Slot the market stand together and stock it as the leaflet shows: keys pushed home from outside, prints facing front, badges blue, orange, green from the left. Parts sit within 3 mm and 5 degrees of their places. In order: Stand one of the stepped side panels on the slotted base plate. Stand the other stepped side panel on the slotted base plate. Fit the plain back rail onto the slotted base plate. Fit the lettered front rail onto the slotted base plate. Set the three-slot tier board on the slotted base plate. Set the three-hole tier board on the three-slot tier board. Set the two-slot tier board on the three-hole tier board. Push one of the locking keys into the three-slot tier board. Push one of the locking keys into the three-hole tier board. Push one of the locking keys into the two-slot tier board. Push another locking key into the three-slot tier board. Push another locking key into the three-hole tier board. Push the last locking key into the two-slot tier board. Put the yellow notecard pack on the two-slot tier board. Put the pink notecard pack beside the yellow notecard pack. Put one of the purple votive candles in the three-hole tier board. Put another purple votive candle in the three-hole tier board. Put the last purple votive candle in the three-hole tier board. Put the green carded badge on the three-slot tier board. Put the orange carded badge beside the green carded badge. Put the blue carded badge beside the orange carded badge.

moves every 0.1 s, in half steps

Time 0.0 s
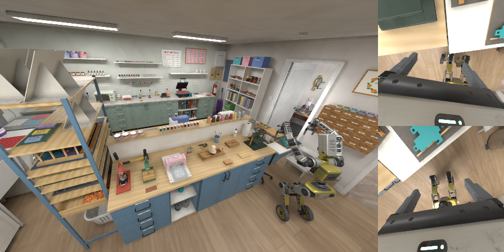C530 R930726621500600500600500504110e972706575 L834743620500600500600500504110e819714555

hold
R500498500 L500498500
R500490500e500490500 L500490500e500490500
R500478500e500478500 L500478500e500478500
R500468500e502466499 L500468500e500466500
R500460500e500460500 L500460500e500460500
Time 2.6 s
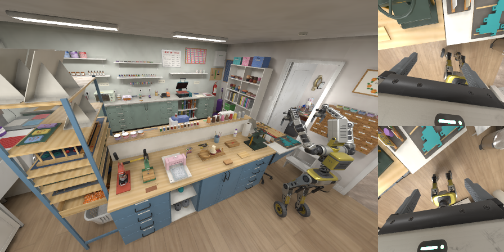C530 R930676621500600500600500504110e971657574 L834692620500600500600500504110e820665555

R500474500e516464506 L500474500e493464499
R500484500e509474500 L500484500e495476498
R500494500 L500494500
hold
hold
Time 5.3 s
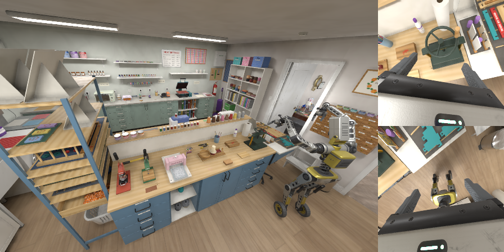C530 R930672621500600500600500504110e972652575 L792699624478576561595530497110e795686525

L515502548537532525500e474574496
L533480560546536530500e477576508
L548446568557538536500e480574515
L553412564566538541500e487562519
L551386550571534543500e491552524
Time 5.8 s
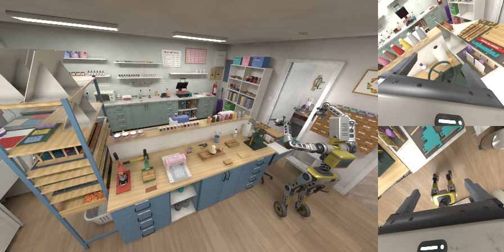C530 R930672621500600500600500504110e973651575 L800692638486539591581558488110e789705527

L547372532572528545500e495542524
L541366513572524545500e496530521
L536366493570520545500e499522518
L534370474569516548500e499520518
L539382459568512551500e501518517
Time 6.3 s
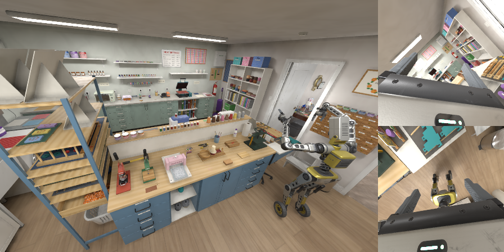C530 R930672621500600500600500504110e973651575 L812657642507472596549585521110e788713533

L543398448569510552500e501514517
Re498504501 L549416439568508555500
L551436433567504558500
L554458434566500560500
L555484447564494566500
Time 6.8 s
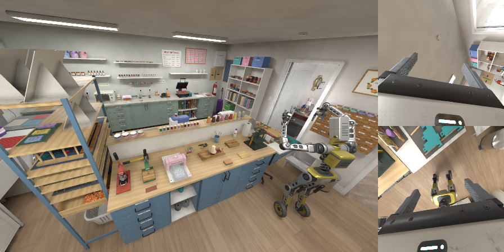C530 R930672621500600500600500504110e973652575 L827633624544432558504566575110e789717539

L553506468562488566500
L548524499554482563500
L542532532546476559500
L542534556540472555500
L546534569534470553500
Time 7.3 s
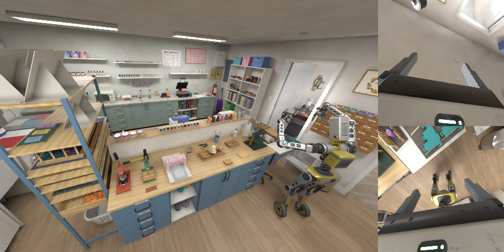C530 R930672621500600500600500504110e973652575 L840639627574444538463514592110e792720555

L551534580530470552500
L559536583528472553500
L568544584528474558500
L578554582527478565500
L585564578527482571500
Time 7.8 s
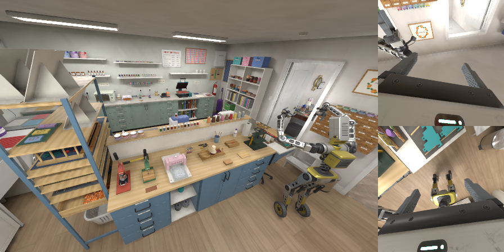C530 R930672621500600500600500504110e973652575 L858650649586477546449463577110e801714573

L591578571525488576500
L593596562525494581500e541458543
L591610552525500587500
L581618541525506592500
L568622531523512591500
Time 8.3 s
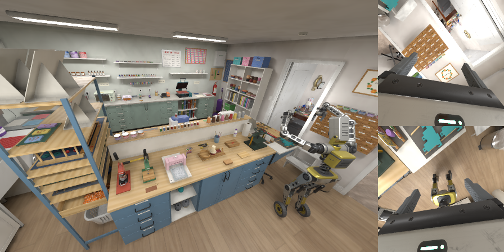C530 R930672621500600500600500504110e972652575 L882677665581533549496420560110e813703586

L552618523519516588500
L534608518518518584500
L521592513515518579500e541468519
L509578509513518573500
L499564507510518568500
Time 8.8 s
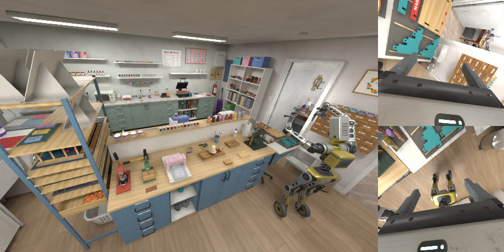C530 R930672621500600500600500504110e973652575 L891703669549573548559432543110e826695593

L493554505508516562500
L489540505506514554500
L488530503506514548500
L488522503505512541500
L488516503502508534500
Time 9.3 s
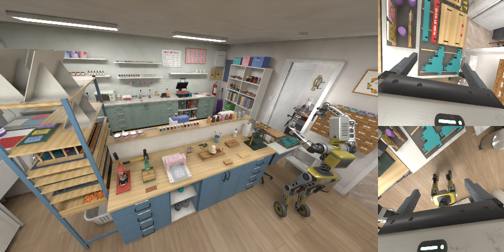C530 R930672621500600500600500504110e973652575 L888715671511586549592473527110e834691595

L490510502501506528500
L493506503502504519500
L496502502501502513500
hold
L500500500
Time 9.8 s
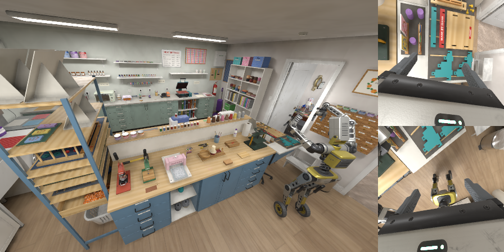C530 R930672621500600500600500504110e973652575 L886717671498587550596489524110e837689596

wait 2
R499500503
R500506511502502499500
R503518527505504498500e506510515
R506528543508504499500e514518527
R510538561513506499500e518526536
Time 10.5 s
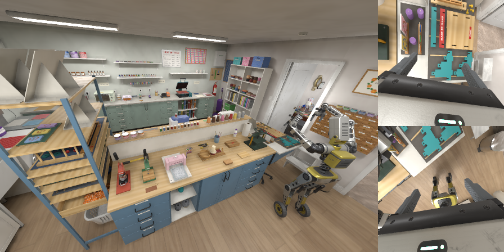C530 R930674625501600503600499502110e974654578 L886717671498587550596489524110e837689596

R511546574517508499500e520532541
R511550585522508501500e524538549
R512550591525508502500e526546550
R513548595528510503500e526550548
R513544595528510505500e527552545
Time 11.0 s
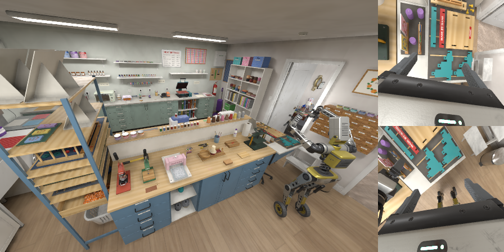C530 R934688650501597524600500494110e980665591 L886717671498587550596489524110e837689596

R516538589529510507500e529552540
R516530580528510509500e528550534
R516522570526510508500e523544527
R514516555522508506500e518536521
R511512539517506503500e515526513
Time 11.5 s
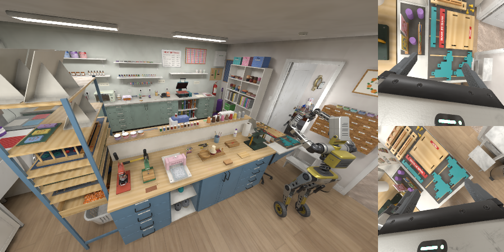C530 R938696670498589546599509486110e986677599 L886717671498587550596489524110e837689596

R508506523510504502500e510516507
R504502509
hold
hold
B500500501
B500500505
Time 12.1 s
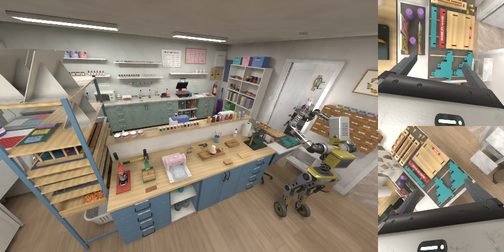C530 R939697674498587550598511485110e987680600 L886717671498587550596489524110e837689596

B500500510
B500500516
B500500521
L497500499 B500500527
R498500501 B500500533
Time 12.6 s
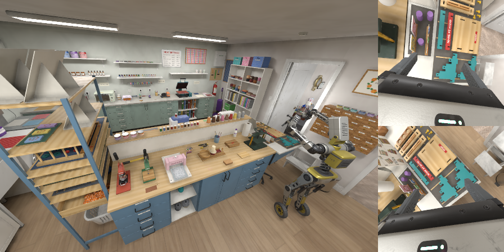C530 R927697675494587550599511492110e981679605 L874717668494587549594489532110e832689590

B500500538
R497500499 B500500542
B500500547
B500500552
L497500499 B500500557
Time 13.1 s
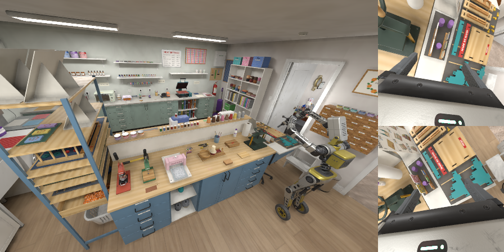C530 R899697673486587548599511510110e966679614 L849717658485587548587489548110e822689575

B500500561
B500500565
R498500501 B500500568
B500500571
R499500498 B500500574
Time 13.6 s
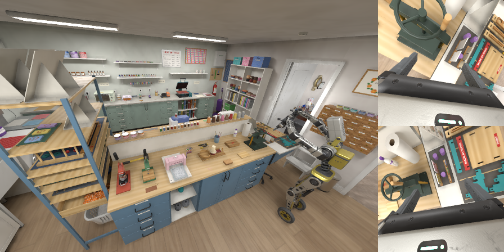C530 R860697663474587542593511535110e941679623 L816717635473587542572489568110e811689549

B500500577
B500500580
L499500498 B500500582
B500500583
B500500584
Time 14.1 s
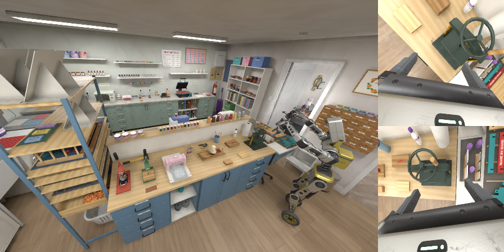C530 R820697639462587532578511562110e910679625 L786717598462587532548489587110e808689515

B500500585
L500500500 B500500585
B500500585
B500500585
B500500585
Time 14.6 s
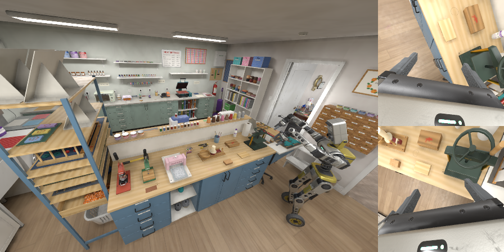C530 R788697601454587519554511583110e877679616 L768717552454587518517489598110e816689479

B500500583
B500500582
B500500580
B500500578
B500500575
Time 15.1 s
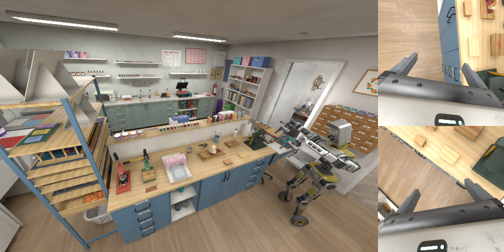C530 R770697557450587504526511596110e850679599 L766717504450587503487489598110e834689450

B500500572
L501500502 B500500569
B500500566
B500500562
B500500558
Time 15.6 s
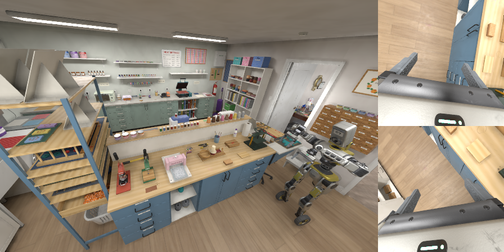C530 R766697522451587492504511599110e832679578 L774717470451587492465489593110e855689430

B500500553
B500500549
B500500544
L498500501 B500500539
R499500503 B500500534
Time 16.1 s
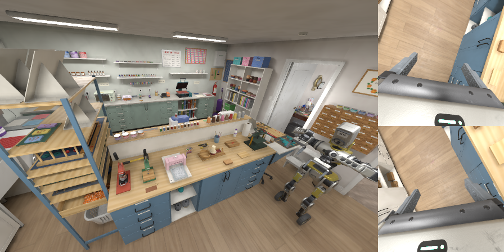C530 R768697492453587483484511598110e824679562 L787717443453587483447489584110e872689420

L499500503 B500500529
B500500523
B500500517
R499500503 L499500503 B500500512
B500500507
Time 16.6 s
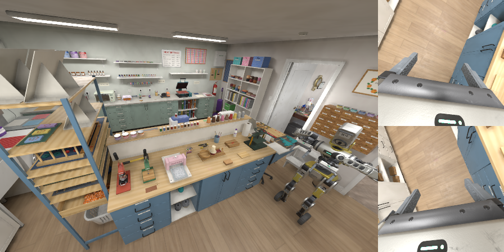C530 R770697482454587480477511597110e820679554 L792717434455587479441489580110e880689417

hold
hold
hold
B501500500
B503500500
B507500500
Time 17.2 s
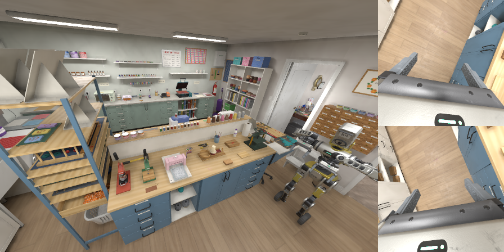C530 R770697482454587479477511597110e820679554 L792717434455587479441489580110e880689417

B512500501
B516500501
B520500500
B523500500
B527500500
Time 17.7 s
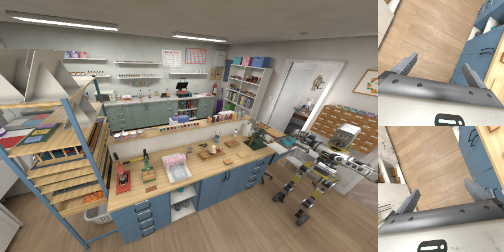C530 R761697477454587479477511597110e811679550 L783717430455587479441489580110e872689413

B530500500
B534500500
B538500500
B541500500
B544500500
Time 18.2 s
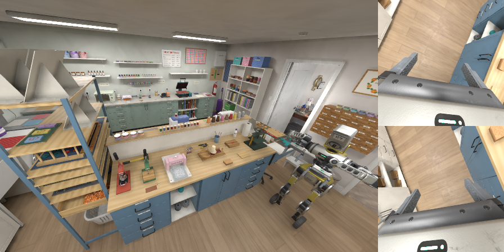C530 R742697469454587479477511597110e794679542 L764717421455587479441489580110e854689405

B547500500
B551500501
B554500501
B556500500
B558500500
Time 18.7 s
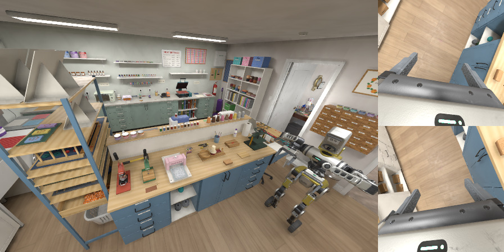C530 R719697458454587479477511597110e768679530 L741717410455587479441489580110e829689393

B561500500
B564500500
B566500500
B567500501
B569500501
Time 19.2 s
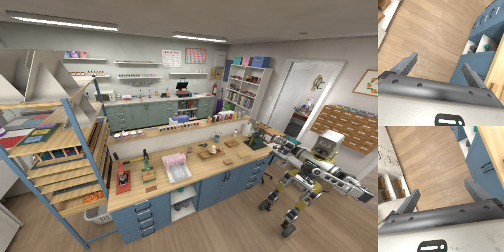C530 R683697441455587479477511597110e736679515 L706717393455587479441489580110e797689378

B570500500
B572500500
B573500500
B574500501
B575500501
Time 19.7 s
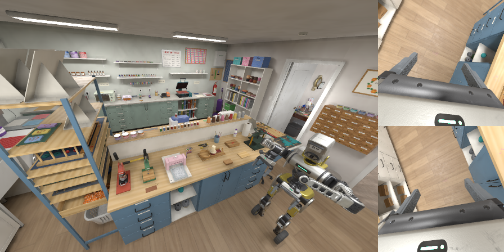C530 R647697424455587479477511597110e700679498 L669717376455587479441489580110e761689362

B575500500
B575500500
B575500500
B576500501
B576500501
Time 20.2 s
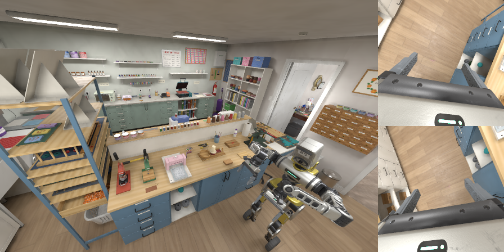C530 R610697406455587479476511597110e663679481 L632717359455587479441489580110e724689344

B575500500
B574500500
B573500500
B572500500
B570500500
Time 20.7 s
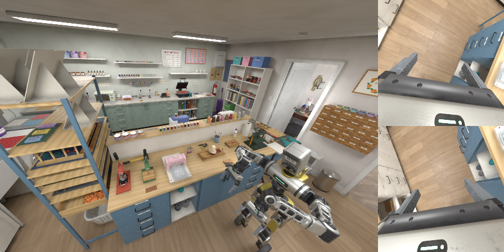C530 R577697391455587479476511597110e626679463 L599717343455587479441489580110e687689327

B569500501
B567500501
B565500500
B563500500
B561500500
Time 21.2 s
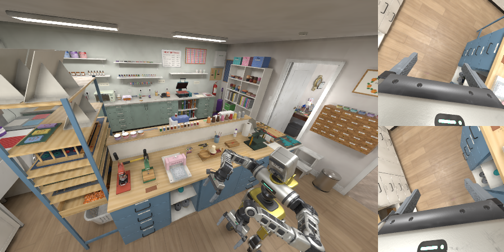C530 R541697374455587479476511597110e593679448 L563717326455587479441489580110e654689311

B559500501
B556500501
B553500500
B550500500
B548500500
